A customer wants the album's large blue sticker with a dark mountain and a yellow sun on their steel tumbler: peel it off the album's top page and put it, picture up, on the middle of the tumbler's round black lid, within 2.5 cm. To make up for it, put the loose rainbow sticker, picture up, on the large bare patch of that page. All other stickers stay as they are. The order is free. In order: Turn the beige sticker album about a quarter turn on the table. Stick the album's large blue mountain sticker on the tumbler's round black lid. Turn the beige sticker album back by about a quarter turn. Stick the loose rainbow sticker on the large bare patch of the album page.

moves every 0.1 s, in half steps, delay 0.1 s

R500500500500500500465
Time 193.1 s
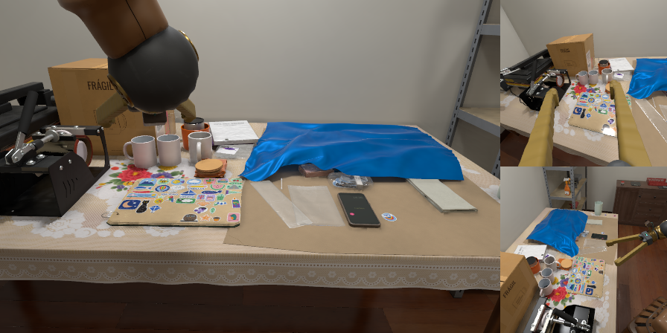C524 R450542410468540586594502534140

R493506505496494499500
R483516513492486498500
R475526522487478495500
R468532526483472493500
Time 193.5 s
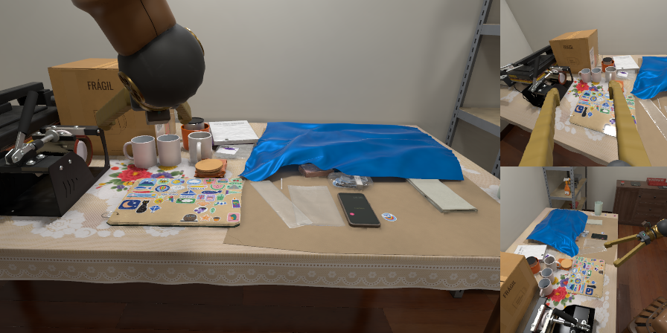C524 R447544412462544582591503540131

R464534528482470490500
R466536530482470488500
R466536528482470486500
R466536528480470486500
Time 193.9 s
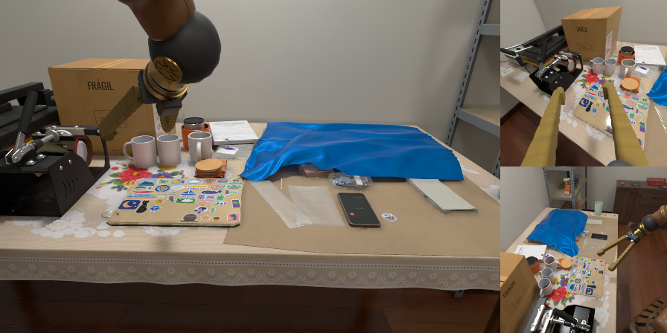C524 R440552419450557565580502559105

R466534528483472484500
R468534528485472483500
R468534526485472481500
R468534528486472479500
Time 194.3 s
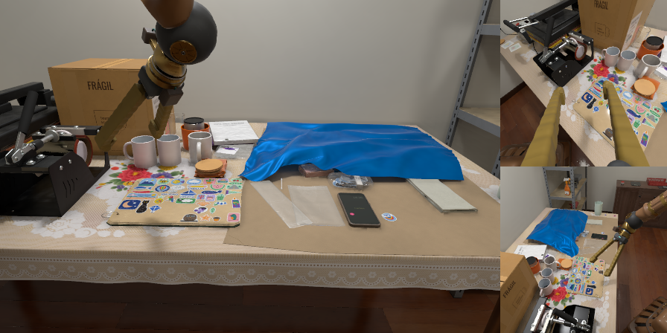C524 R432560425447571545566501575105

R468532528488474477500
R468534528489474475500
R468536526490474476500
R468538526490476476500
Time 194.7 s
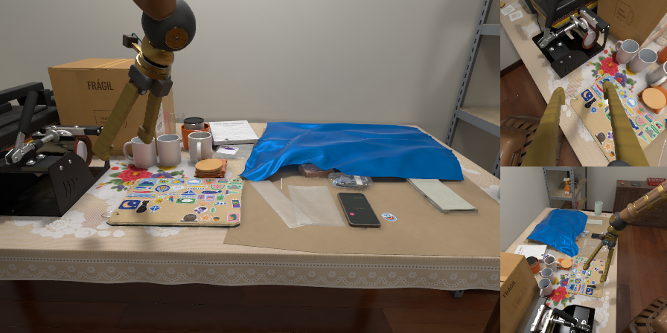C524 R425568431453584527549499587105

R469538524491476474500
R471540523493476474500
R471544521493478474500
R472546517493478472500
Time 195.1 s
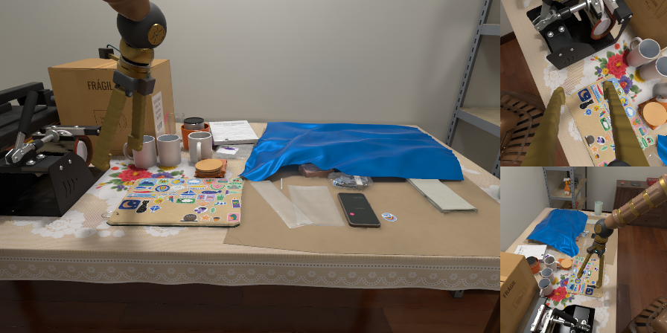C524 R419577437467594513531497595105

R475550515495476473500
R477552512495476473500
R479556504495478473500
R481556502498478471500
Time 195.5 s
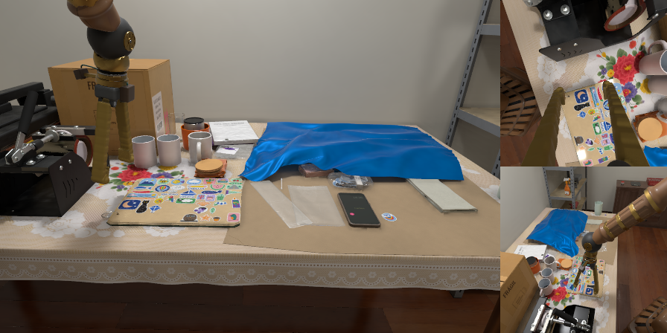C524 R413588440486599504513497599105

R484554499496480477500
R484548499496488487500
R490534498497494495500
R496512499498498500500
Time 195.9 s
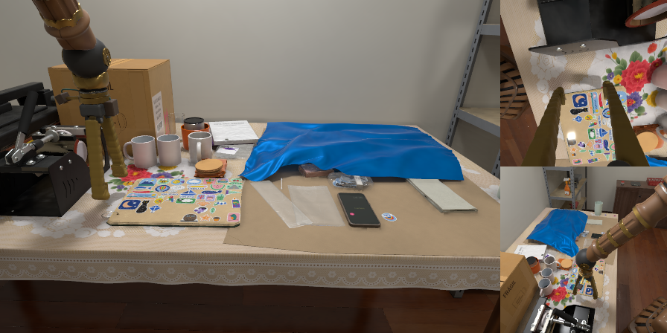C524 R409600440500600501501499600105

R498500500
hold
R500500500
R498504500
R492512500
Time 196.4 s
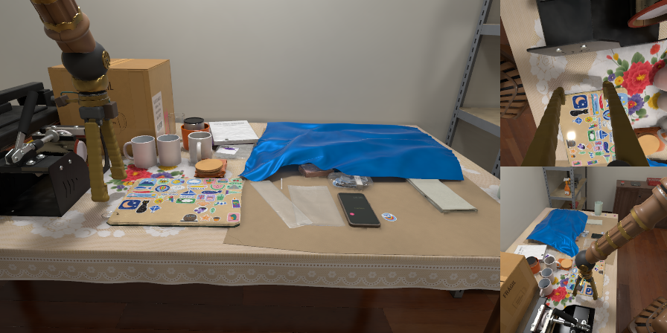C524 R409600440500600500500500600105

R488518500
R488518500
R492518500
R496520501
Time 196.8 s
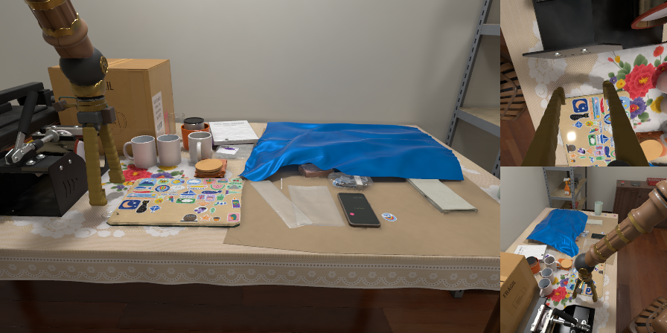C524 R407604440500600500500500600105

R500522500
R502522498
R506518499
R510512500500500500529
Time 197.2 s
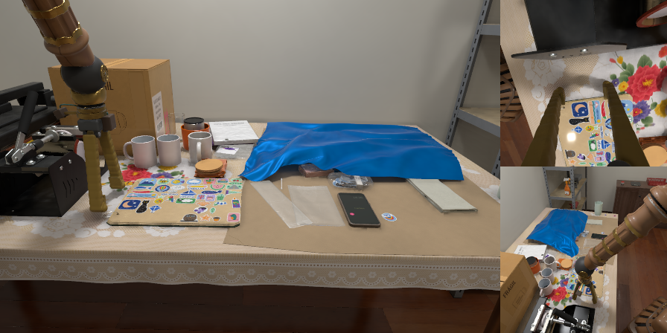C524 R407609440500600500500500600105

R512506500
R512502500
R510502500
R508502500
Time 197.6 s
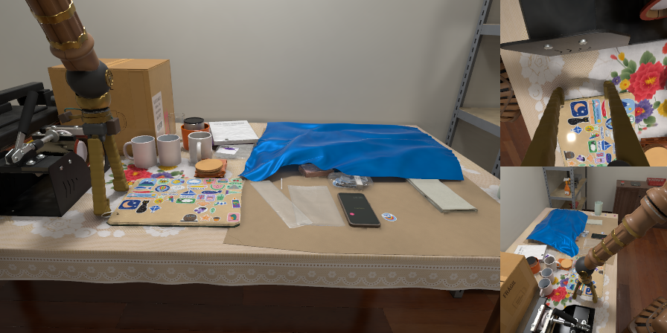C524 R409611440500600500500500600113

R506502499
hold
hold
hold
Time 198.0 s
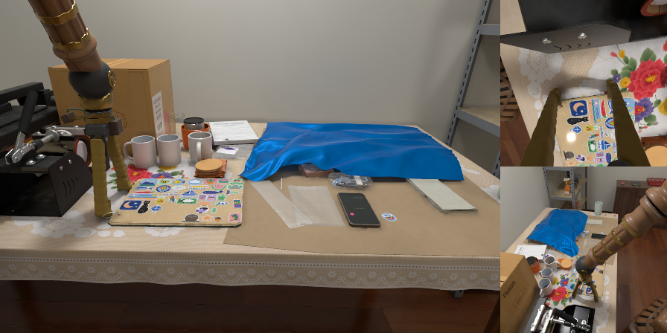C524 R410611440500600500500500600125

hold
hold
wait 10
R487502483500496500500
R472502464500492500500
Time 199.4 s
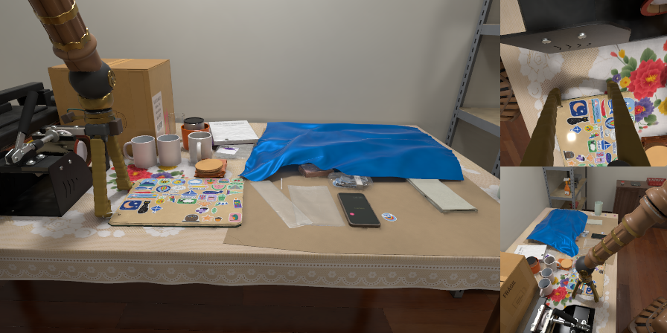C524 R410611440500600500500500600126

R460502445500490500500
R454502434502488500500
R453502428502486500500
R457502426500484500500
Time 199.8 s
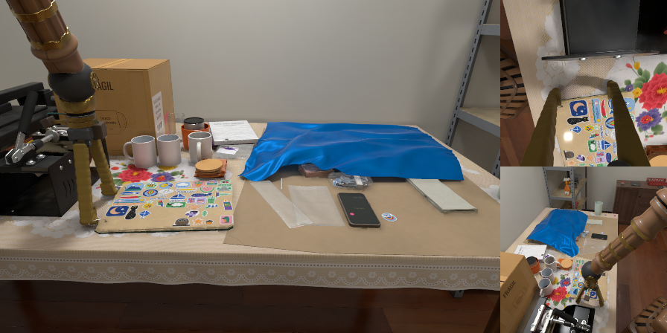C524 R403611429500600500492500600126

R470502423500478502500
R485500420502472502500
R500502425500470502500
R512502429500468502500
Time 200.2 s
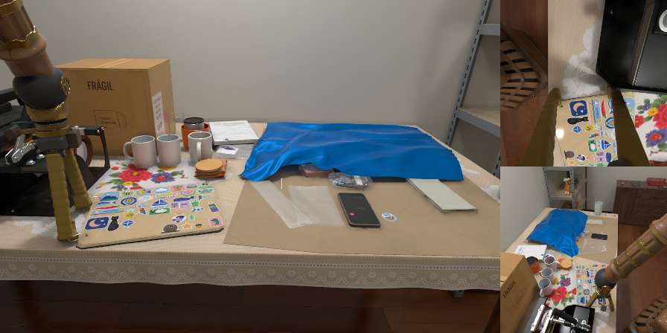C524 R396611413501600500474500597127

R519500434500468502500
R524502439500470500500
R529502445502470500500
R532500449500468502500
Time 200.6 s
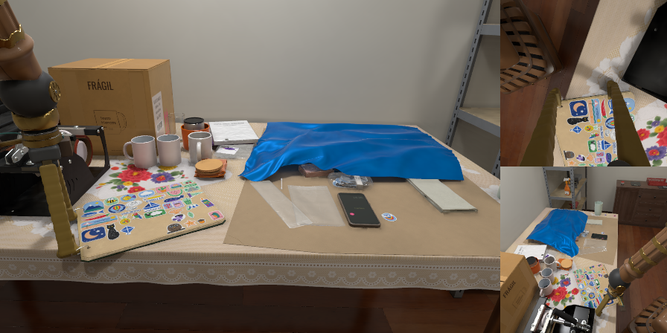C524 R400611398501600500450501587127

R537500454500468502500
R541502459502470500500
R546502462502470500500
R548500464500470500500
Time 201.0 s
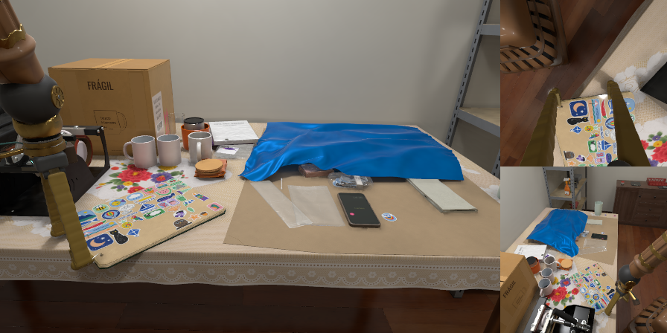C524 R407611388500600500429500570127

R553500470500470500500
R555500470500470500500
R558502473500470500500
R560502475502470500500
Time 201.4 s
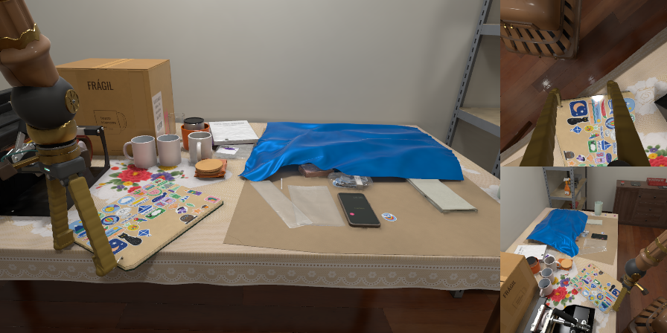C524 R418611381500600500413500550127

R563500480502470500500
R564500484500470500500
R566502486500470502500
R565502490500470502500
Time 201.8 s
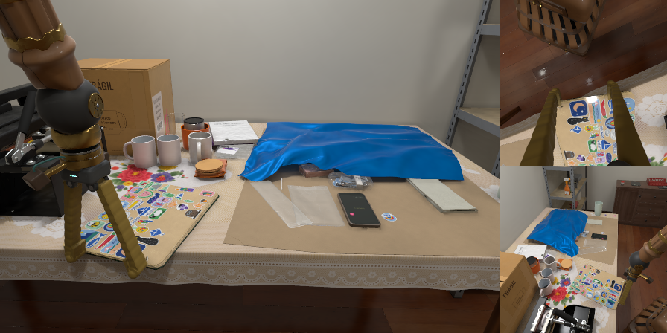C524 R432611376500600500403500526127

R564502494500470500500
R565502499500470500500
R565500502500470502500
R562500504500470502500
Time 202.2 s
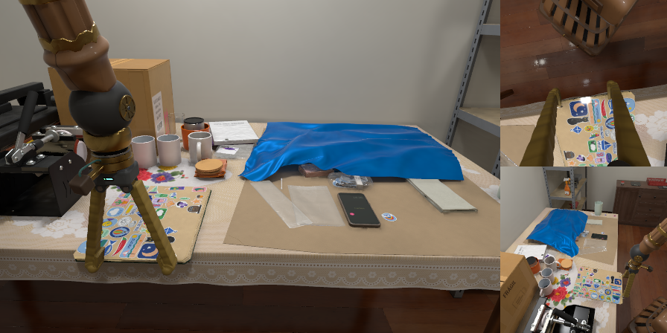C524 R446611374501600500400501500127

R550502506500476500500
R536502505500484500500
R520502504
hold
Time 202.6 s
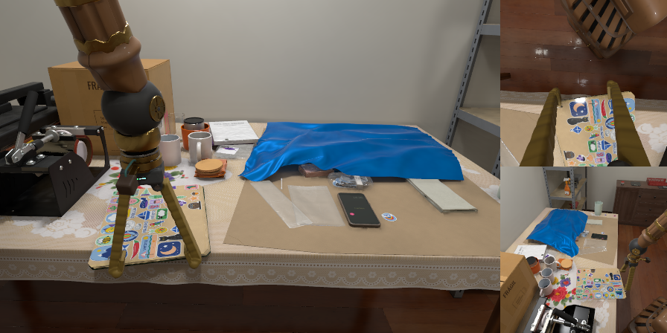C524 R457611375501600500402501480127

R500500502500500502500
R500500500500500502490
hold
hold
hold
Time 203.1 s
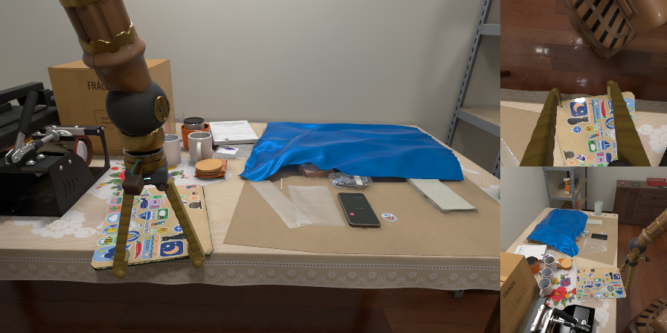C524 R458611376501600501402501479125

R500502502
hold
hold
hold
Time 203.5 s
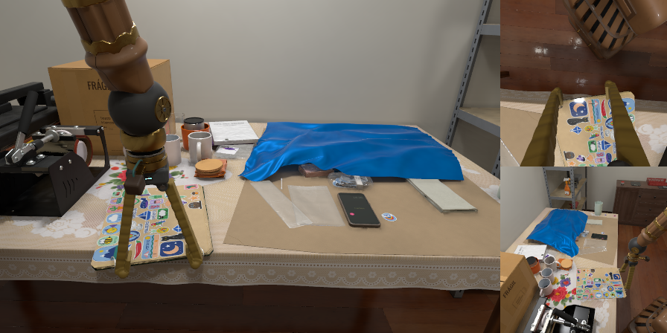C524 R458611376500600500402500479117

R500480500500502498460
R496460501501502496500
R480450506501500496500
R463454513501500496500
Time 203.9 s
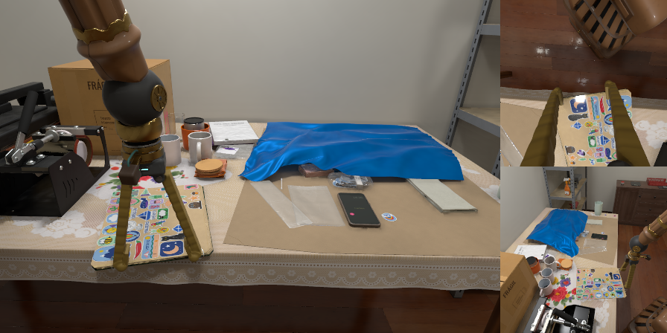C524 R457606376501600501402502480116

R445472520501500496500
R432490523501500496500
R428498527501500496500
R428500527500500498500
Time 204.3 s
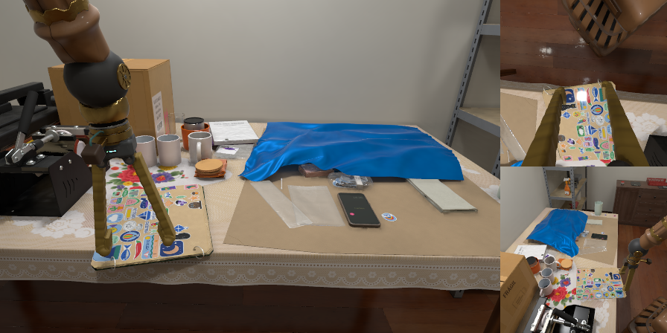C524 R445600380507600501402507480095

R428504527502500498500
R432508523502500498500
R456520516
R480530508502500500500
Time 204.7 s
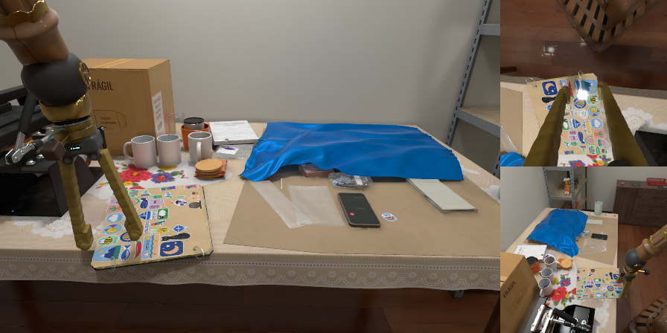C524 R430602386511599501403511480077

R495522503
hold
hold
hold
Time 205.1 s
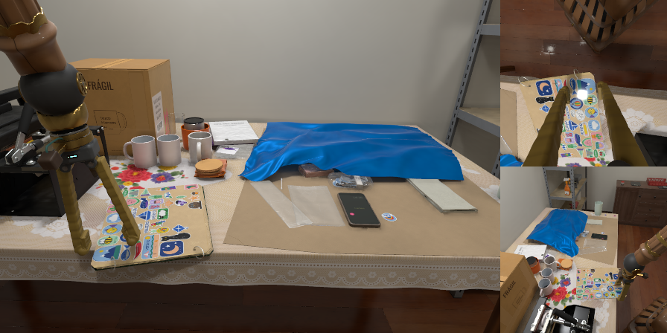C524 R429605386510599502403511480077

R498506498
R498514498500498500500
R498518500
R498516500500498498500
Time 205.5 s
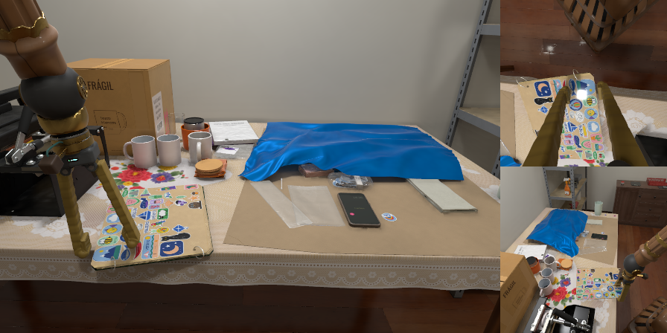C524 R429607386510599502403511479077

R498512500
R500508500
R500508500
R500508498
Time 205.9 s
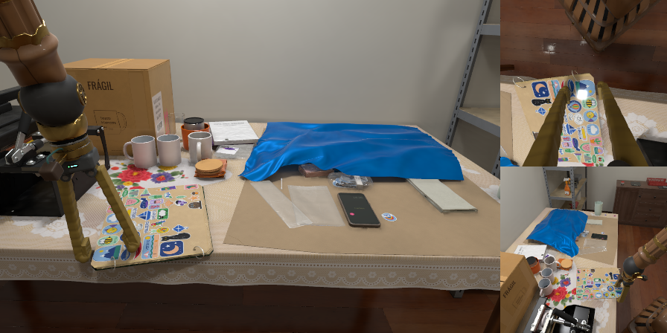C524 R428610386511599502403511478077

R500508498
R500510498
R500512500500502502486
hold
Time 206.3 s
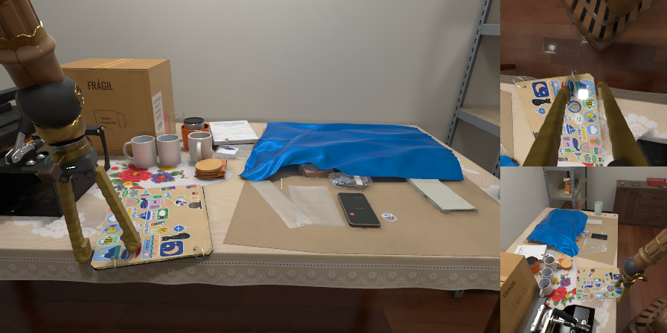C524 R428610386513599503403513479077

R500510498497500504500
hold
hold
hold
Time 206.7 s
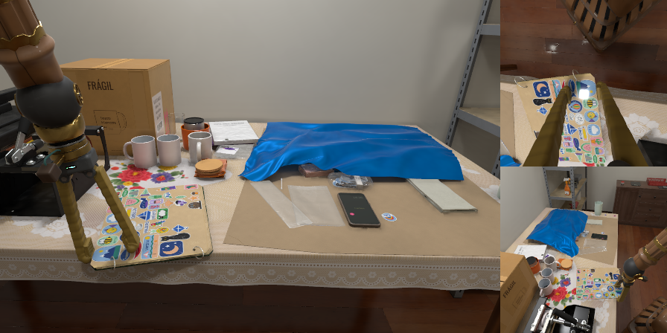C524 R429610386513599503403514479070

hold
hold
hold
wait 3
R498510498498500508500
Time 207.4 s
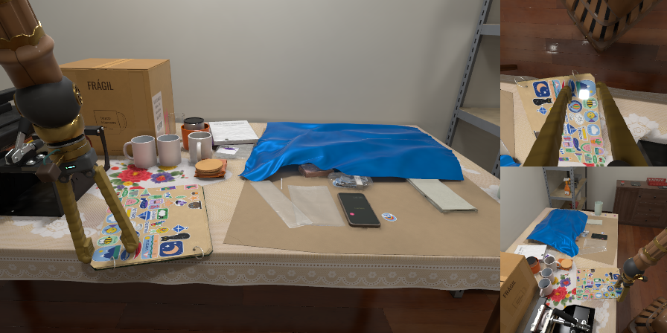C524 R429610386514599503403514479068

hold
R498508498498500510500
R496508499498500512500
R498508500498500512500
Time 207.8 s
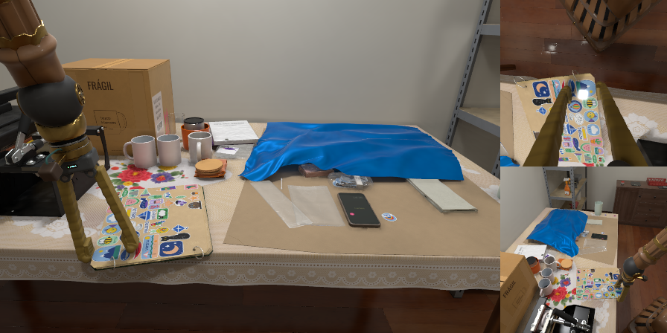C524 R429610386512599503403512478068

R498508500498502512500
hold
R498510498499500506500
hold
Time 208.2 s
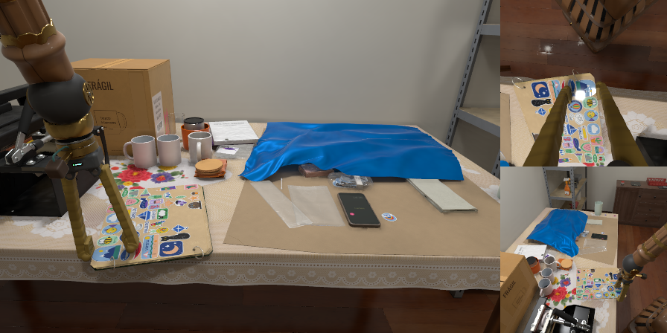C524 R429609386508600502403508479068

hold
R498510498499500506500
R498508498498500510500
R500508498498500512500
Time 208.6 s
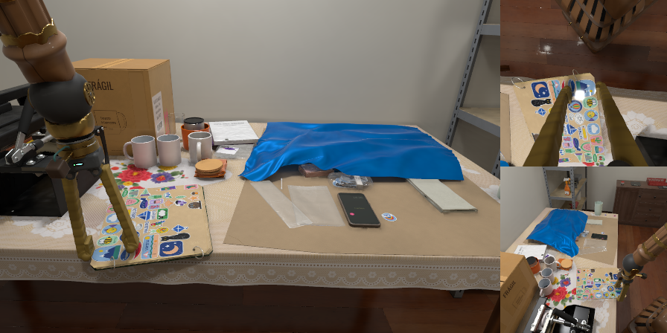C524 R429609386507600502403507479067

R500508498498500510500
R500508498498500508506
hold
hold
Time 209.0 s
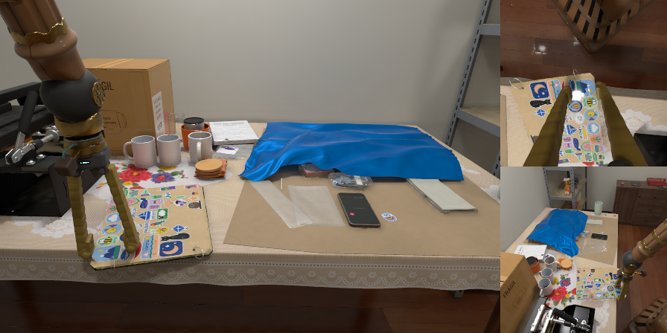C524 R429609386502600501402502479066

hold
R500500500500500500500
hold
hold
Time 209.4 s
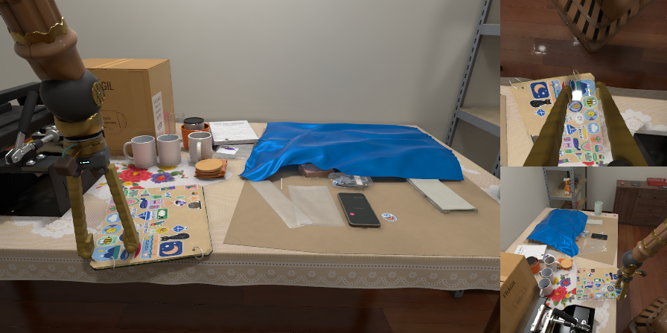C524 R429609386502600501402502479065

hold
hold
R502502500499500506504
R504502501498500510500
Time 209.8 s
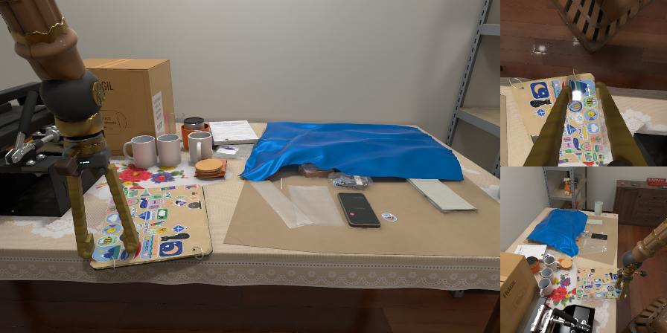C524 R429608386502600501402502479065

hold
hold
hold
hold
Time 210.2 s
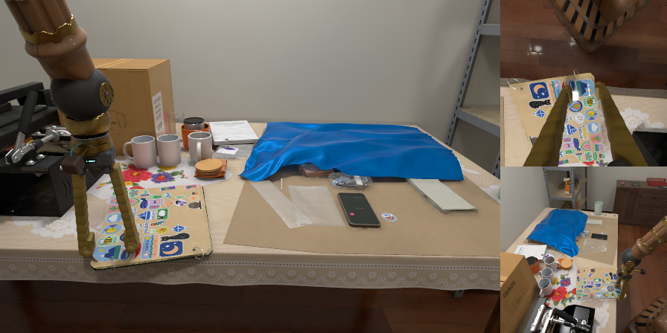C524 R429608386498600500402498479063

hold
R502504500499500506490
R502502500498500508500
R502504500499500506494
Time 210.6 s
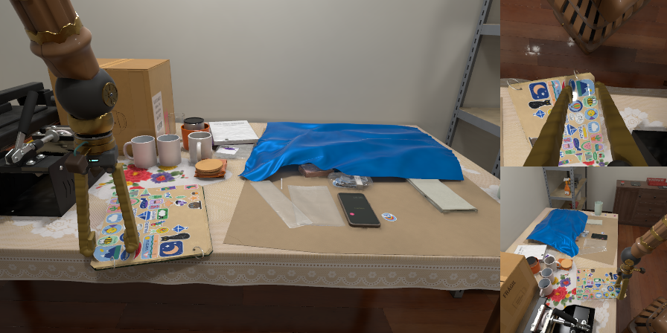C524 R429608386495600499402495479061

hold
R500508500500500498500
hold
hold
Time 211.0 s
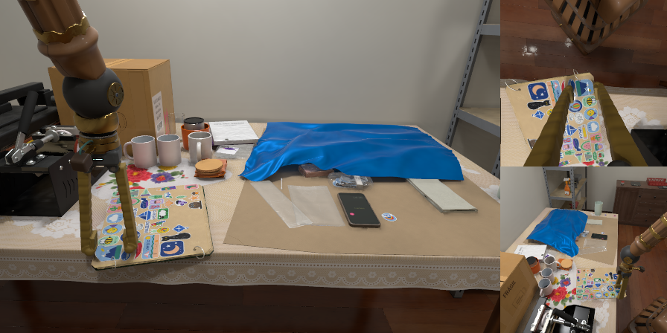C524 R429608386493600498403493479056

hold
R502506500
hold
hold
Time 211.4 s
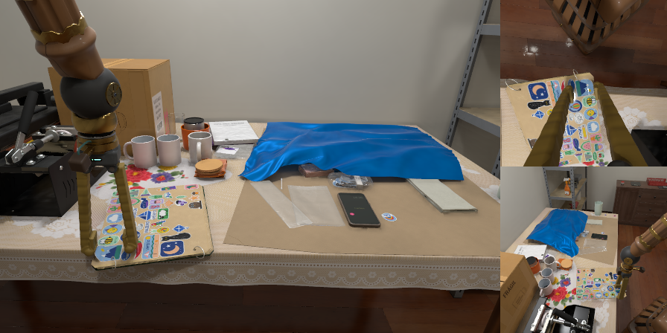C524 R429608386494600499402494479056

R504506501500500502496
R504506501499500504500
R504506501
R502506500500500500506
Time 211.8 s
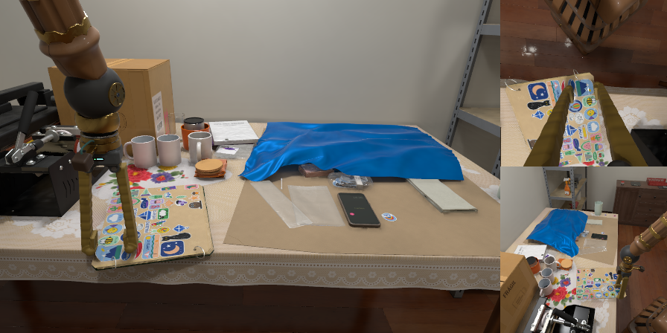C524 R429607386492600498403492479055

hold
hold
hold
hold
R504506501500500502504
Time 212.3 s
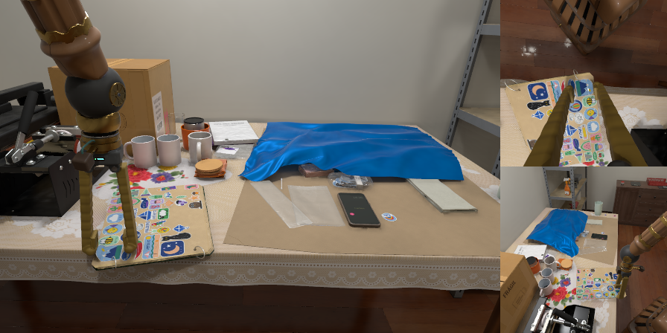C524 R429607386492600498403492479054

R506504501499500506500
hold
hold
hold
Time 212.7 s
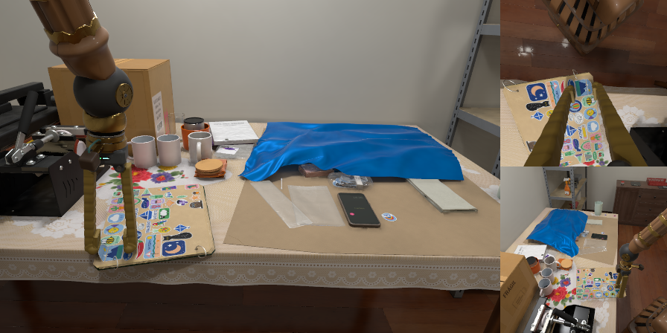C524 R430607387489599497403489479048

R504506501502500500495
R504506501502498502500
hold
hold
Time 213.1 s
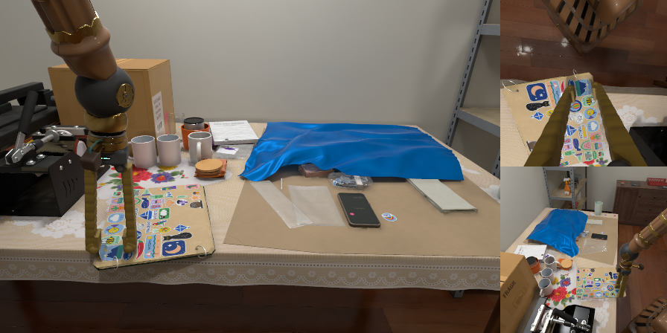C524 R430607387488599498403487478045

hold
R502504498501500494490
R502500498502500488481
R500498498503500482500
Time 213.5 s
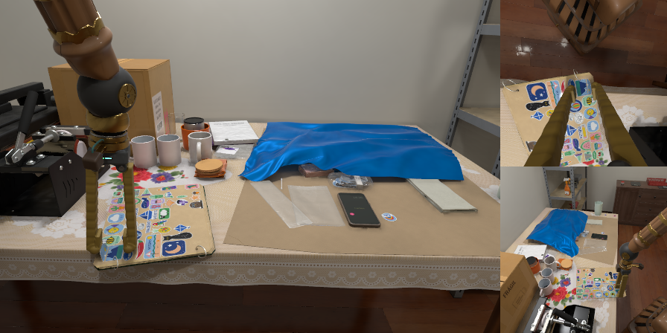C524 R430607387488599497403488478040

R498498500504500480500
R500496500505500487500
hold
R500498500
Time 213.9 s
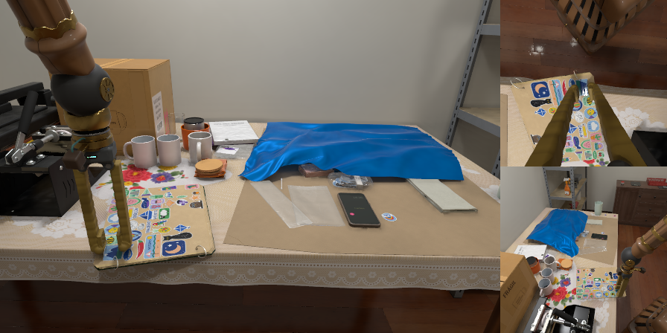C524 R430606387500600500402500478026

hold
hold
hold
R500504500500500500491
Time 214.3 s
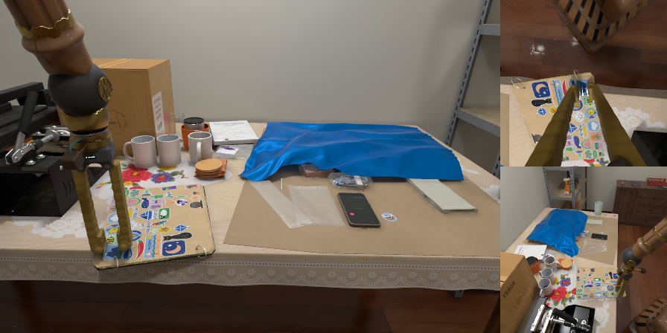C524 R430606387500600500402500478026

R498506500500500500483
R492506498
R490504498500500500474
R488502498
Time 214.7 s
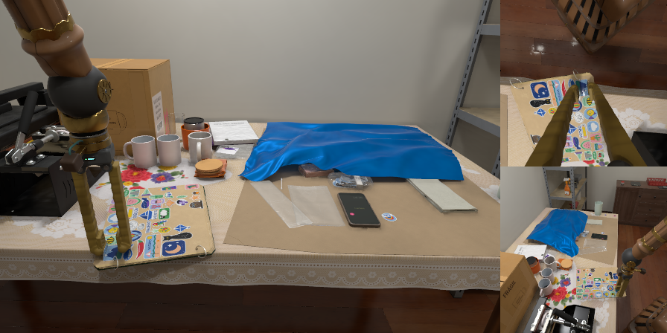C524 R430607386500600500402500478026

R488502498
R490502498
R490500498
hold
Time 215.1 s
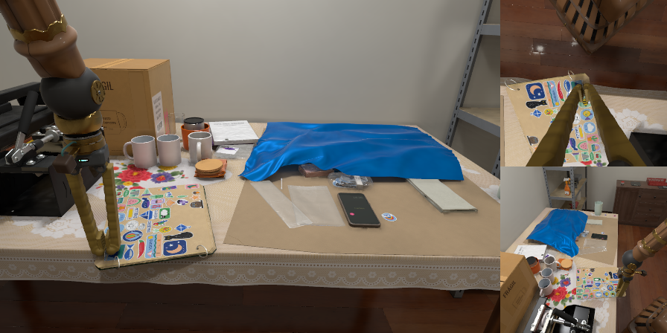C524 R427608386500600500402500478000

hold
hold
R500498500
R502494500
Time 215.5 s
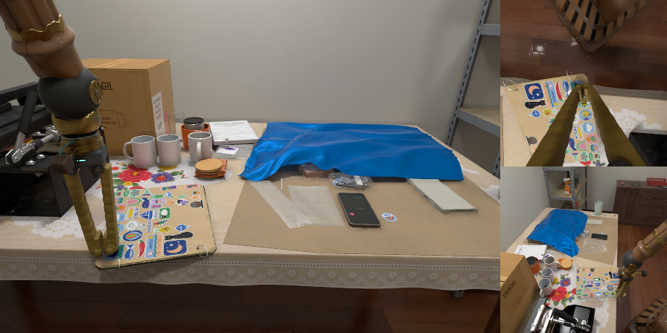C524 R426608386500600500402500478000

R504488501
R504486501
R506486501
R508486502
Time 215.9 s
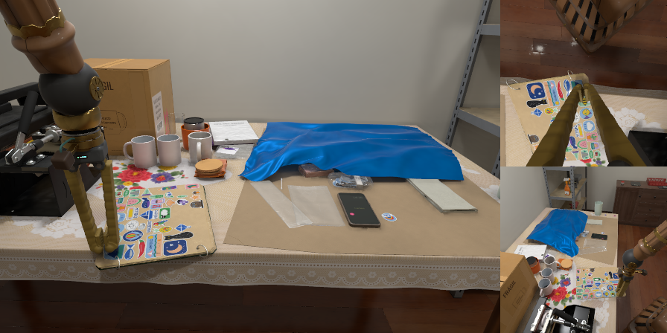C524 R427606386500600500402500478000

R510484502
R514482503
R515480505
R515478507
